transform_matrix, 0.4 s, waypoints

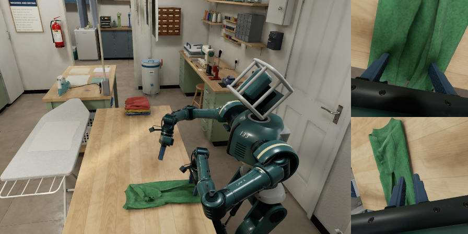R 479 -128 1009, 30 41 -86, 2 -91 -42, 16. L 331 17 910, 14 0 -99, 2 -100 1, 80. Base. Camera 604 912 1790, -17 -87 -46, -98 18 2
right matrix: 0.952 0.018 0.305 0.479 -0.113 -0.906 0.408 -0.128 0.283 -0.423 -0.861 1.009; gripper: 0.016
left matrix: 0.991 0.019 0.135 0.331 0.020 -1.000 -0.003 0.017 0.135 0.006 -0.991 0.910; gripper: 0.080
base: 0.000 0.000 0.000

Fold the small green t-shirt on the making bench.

left matrix: 0.991 0.011 0.136 0.332 0.012 -1.000 0.000 0.016 0.136 0.002 -0.991 0.906
